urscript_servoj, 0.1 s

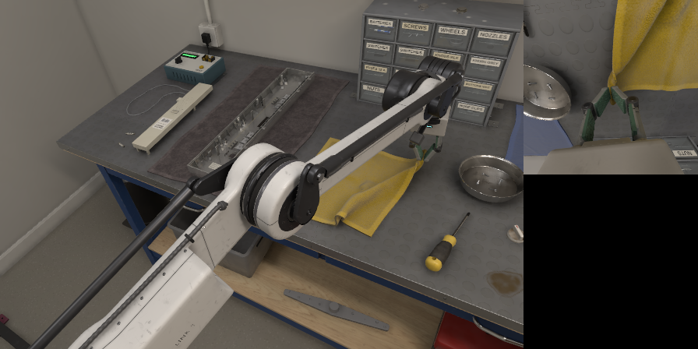R joints 14 76 99 0 84 -19, 969 -237 958, 11 -2 -99, -8 100 -3, 3. Torso joints 385. Camera 136 -323 1671, 58 43 -69, 50 -86 -11
servoj([0.2477, 1.3202, 1.7305, 0.0037, 1.4603, -0.3328])
rq_move(248)
set_torso([0.385])

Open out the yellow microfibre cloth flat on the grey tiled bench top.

servoj([0.2620, 1.3585, 1.7779, 0.0028, 1.4086, -0.2330])
rq_move(255)
